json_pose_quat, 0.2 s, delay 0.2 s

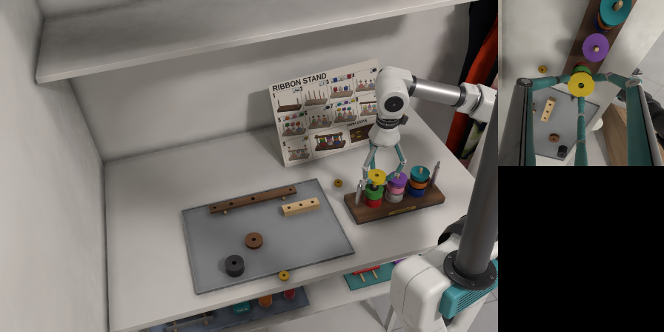R 459 -210 152, 0 0 -100, -94 34 0, 48, tips 0 -30 198, 27 16 199, -26 16 199. Base. Camera -201 530 1133, 65 -31 -70, -49 -87 -7
{"arm": {"position": [0.459, -0.210, 0.152], "rotation": [0.001, 0.572, -0.820, -0.001], "gripper": 0.048, "thumb": [0.000, -0.030, 0.198], "index": [0.027, 0.016, 0.199], "middle": [-0.026, 0.016, 0.199]}, "base": [0.000, 0.000, 0.000]}

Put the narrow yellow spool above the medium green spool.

{"arm": {"position": [0.459, -0.209, 0.144], "rotation": [0.000, 0.572, -0.820, 0.000], "gripper": 0.033, "thumb": [0.000, -0.015, 0.195], "index": [0.004, 0.002, 0.192], "middle": [-0.003, 0.002, 0.191]}}
